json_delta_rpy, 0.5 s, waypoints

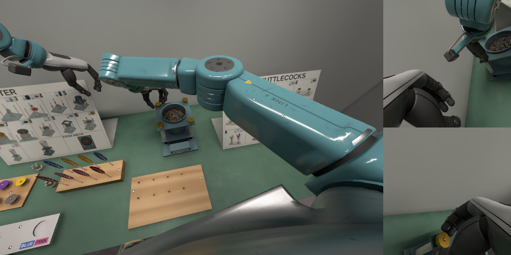R 602 -18 158, 0 0 -100, 50 -87 0, 31, tips 15 24 124, 21 70 125, 4 70 125. L 634 189 253, 0 0 -100, -59 80 0, 19, tips 15 -30 125, 21 -64 126, 4 -64 125. Base. Head -19 53. Camera 153 -24 537, 57 -20 -80, -33 -95 0

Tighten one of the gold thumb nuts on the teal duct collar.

{"right": {"position": {"x": 0.0, "y": 0.0, "z": 2.0}, "rotation": {"roll": -0.1, "pitch": 0.1, "yaw": 39.6}, "thumb": {"thumb_x": 0.2, "thumb_y": -0.6, "thumb_z": 0.0}, "index": {"index_x": 0.5, "index_y": 0.2, "index_z": 0.0}, "middle": {"middle_x": 0.0, "middle_y": -0.1, "middle_z": 0.0}}, "left": {"position": {"x": 0.3, "y": -0.5, "z": -0.9}, "rotation": {"roll": -0.1, "pitch": 0.0, "yaw": 0.0}, "thumb": {"thumb_x": 0.2, "thumb_y": -0.8, "thumb_z": -0.1}, "index": {"index_x": 0.0, "index_y": -0.4, "index_z": 0.0}, "middle": {"middle_x": 0.0, "middle_y": -0.1, "middle_z": 0.0}}, "base": {"forward": -0.2, "left": -0.1, "turn_left": 0.0}, "head": {"pan": 0.1, "tilt": 0.0}}
